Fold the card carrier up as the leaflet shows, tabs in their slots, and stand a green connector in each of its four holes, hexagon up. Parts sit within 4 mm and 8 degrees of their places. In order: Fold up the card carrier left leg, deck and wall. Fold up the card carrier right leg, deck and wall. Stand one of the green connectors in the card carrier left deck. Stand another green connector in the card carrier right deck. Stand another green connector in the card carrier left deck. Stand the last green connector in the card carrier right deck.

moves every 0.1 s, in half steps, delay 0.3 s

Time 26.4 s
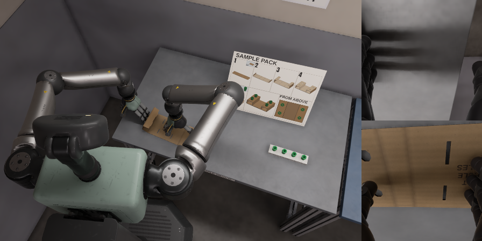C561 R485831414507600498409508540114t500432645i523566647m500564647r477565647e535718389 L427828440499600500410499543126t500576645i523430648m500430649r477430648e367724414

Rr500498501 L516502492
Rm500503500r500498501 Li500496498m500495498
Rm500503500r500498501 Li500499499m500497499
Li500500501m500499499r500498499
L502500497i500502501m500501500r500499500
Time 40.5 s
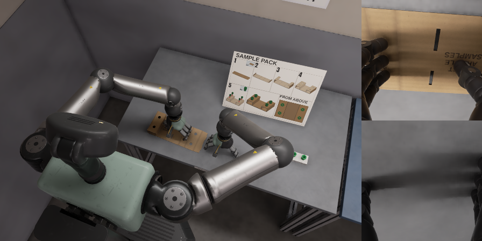C561 R536834390500600500409500542126t500423644i523574647m500574647r477574647e567720338 L482833414501600500409501542083t500551644i523451646m500449646r477450646e415731420

R483500512 Lt500505501i500493501r500494501
R480498513 Lt500505501i500493500m500496501
R483500509
R488500506t500503502 Lt500504500i500496500m500502500r500492500
R493500502500498500500 Li500499500m500504500
Ri500503499 Lt500502500m500501500r500494500
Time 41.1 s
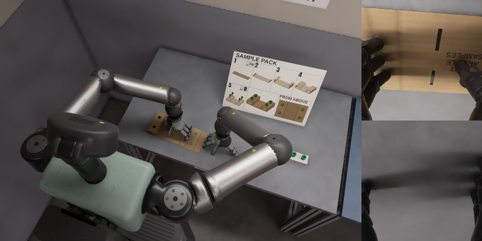C561 R533833391500600500409500542126t500424645i523573647m500574647r477573647e566721340 L482833414501600500409501542090t500552645i523445647m500445647r477451646e415731420

Rr500503499 Lt500496500i500503500m500502500r500499500
Ri500504498r500504498 Lt500491501i500505501m500503501r500501501
R497502500t500502500 Lt500488500i500507501m500505501r500503501
R500504500
R496504502i500505498r500505498 Lt500489501i500506501r500503501
R489502504
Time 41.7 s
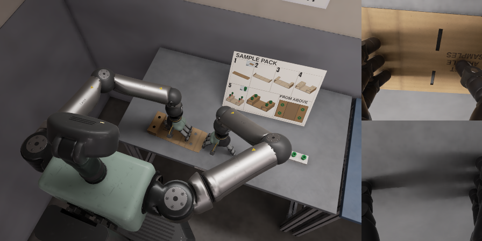C561 R533833392500600500409500541126t500425645i523572647m500574647r477572647e566720340 L482833414501600500409501542090t500553645i523444646m500445646r477452646e415731420

R486502505
R488502506 Lt500491501m500504501r500502501
R489502504i500506498r500506498
R489500504i500507497r500507497 Lt500492500i500504500
R489492504i500508497r500508497
